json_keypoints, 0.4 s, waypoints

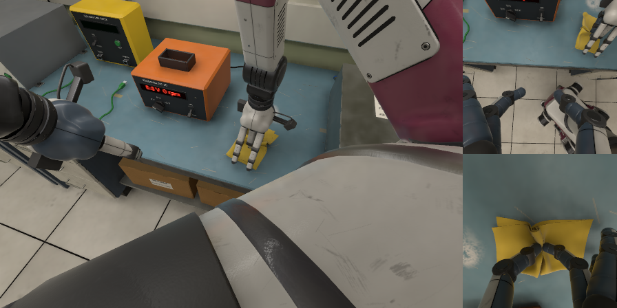R 444 -273 18, 1 -2 -100, -59 80 -2, 0, tips 0 -6 145, 23 95 136, 0 12 146, -23 92 138. L 427 46 192, 30 -32 -90, -72 -69 1, 45, tips 0 32 145, 23 -103 129, 0 -31 147, -23 -100 131. Camera 124 -32 505, 52 -26 -82, -45 -89 0
{"right": {"points": [442.7, -270.6, 138.4, 450.2, -280.7, 18.7, 438.3, -264.5, 18.2], "thumb": [0.0, -6.2, 144.6], "index": [23.0, 95.0, 135.5], "middle": [0.0, 11.6, 146.1], "ring": [-23.0, 91.5, 138.3]}, "left": {"points": [391.1, 84.4, 300.5, 403.2, 23.8, 192.7, 450.0, 68.4, 192.2], "thumb": [0.0, 31.7, 145.4], "index": [23.0, -102.7, 129.2], "middle": [0.0, -30.6, 146.9], "ring": [-23.0, -100.5, 131.1]}}

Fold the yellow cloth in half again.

{"right": {"points": [442.0, -269.2, 146.4, 449.2, -279.1, 26.6, 437.3, -262.9, 26.2], "thumb": [0.0, 1.9, 141.4], "index": [23.0, 86.3, 141.1], "middle": [0.0, -1.2, 141.2], "ring": [-23.0, 85.7, 141.9]}, "left": {"points": [391.5, 84.2, 300.3, 403.4, 23.5, 192.4, 450.5, 68.5, 191.9], "thumb": [0.0, 32.2, 145.2], "index": [23.0, -102.2, 129.8], "middle": [0.0, -31.4, 146.8], "ring": [-23.0, -103.3, 128.3]}}
